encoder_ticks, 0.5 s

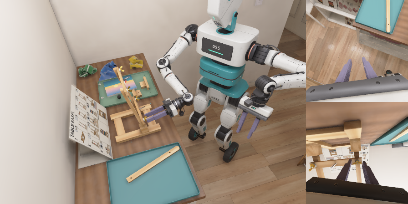R joints 69 6 -95 77 -5 -99 -62, 662 -101 124, 86 -47 -21, 51 82 24, 43. L joints 117 70 -104 103 94 -86 30, 490 381 208, 26 -1 -97, -4 -100 0, 42. Torso joints 382. Base. Camera 1194 553 1042, -48 -54 -69, -69 72 -9
2833,2119,971,2923,1996,920,1341,43,3378,2844,861,3218,3113,1072,2388,42,382,0,0,2048

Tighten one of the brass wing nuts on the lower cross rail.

2948,2093,815,2918,2172,927,781,43,3377,2845,860,3219,3112,1074,2388,42,384,0,0,2048
